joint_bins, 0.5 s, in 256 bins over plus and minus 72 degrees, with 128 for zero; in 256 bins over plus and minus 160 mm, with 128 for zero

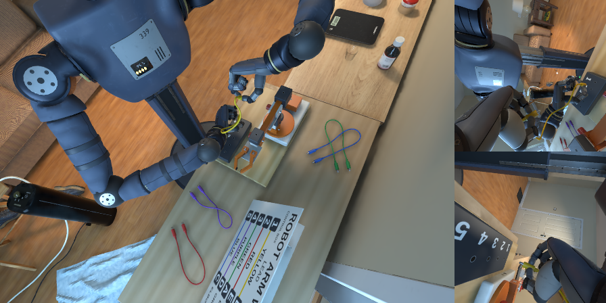R joints 39 20 -79 102 -80 50 44, 280 156 117, 14 84 -52, -98 19 4, 0, tips 18 35 106, 19 55 108, 6 45 63, -10 42 56, -22 42 51. L joints 99 62 -100 120 -35 72 44, 345 122 327, 13 -65 -75, 98 20 -1, 0, tips 19 -35 106, 19 -55 108, 6 -45 63, -10 -44 55, -22 -42 51. Torso joints 800. Base. Camera 671 -63 869, -39 12 -91, 61 78 -16

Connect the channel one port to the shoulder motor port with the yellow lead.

125 125 127 122 128 128 121 0 128 128 128 128 128 128 128 128 128 128 128 128 128 128 128 123 131 125 125 124 134 120 0 127 134 131 126 123 131 128 128 128 128 128 128 128 128 128 128 128 128 128
